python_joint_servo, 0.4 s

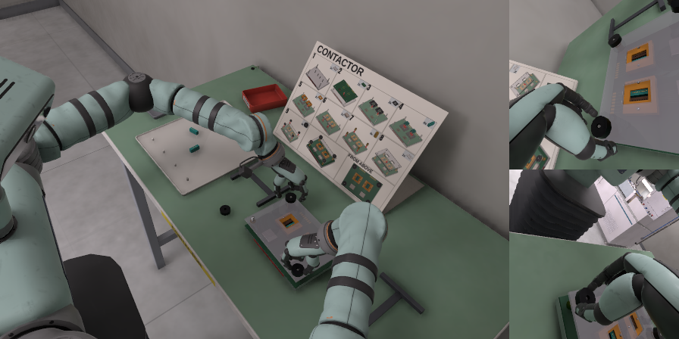R joints 78 50 -57 76 156 -114 -52, 511 -156 923, -1 3 -100, -65 76 3, 13, tips 13 21 104, 13 56 105, 6 37 53. L joints 92 42 -78 81 94 -55 33, 615 21 917, 0 0 -100, -71 70 0, 27, tips 13 -12 105, 12 -66 106, 6 -36 62. Torso joints 205. Base. Camera 211 -488 1647, 36 61 -70, 86 -51 0
right.servo_j([1.361, 0.879, -1.002, 1.326, 2.727, -1.986, -0.902])
right.gripper.move(0.013)
right.move_thumb(0.013, 0.021, 0.104)
right.move_index(0.013, 0.056, 0.105)
right.move_middle(0.006, 0.037, 0.053)
left.servo_j([1.613, 0.726, -1.363, 1.406, 1.647, -0.966, 0.578])
left.gripper.move(0.027)
left.move_thumb(0.013, -0.012, 0.105)
left.move_index(0.012, -0.066, 0.106)
left.move_middle(0.006, -0.036, 0.062)
torso.move(0.205)
base.move(0.000, 0.000, 0.000)

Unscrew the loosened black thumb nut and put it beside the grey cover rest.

right.servo_j([1.367, 0.880, -1.003, 1.324, 2.734, -1.991, -0.897])
right.gripper.move(0.000)
right.move_thumb(0.012, 0.032, 0.102)
right.move_index(0.014, 0.047, 0.102)
right.move_middle(0.006, 0.038, 0.054)
left.servo_j([1.613, 0.727, -1.364, 1.406, 1.646, -0.965, 0.578])
left.gripper.move(0.028)
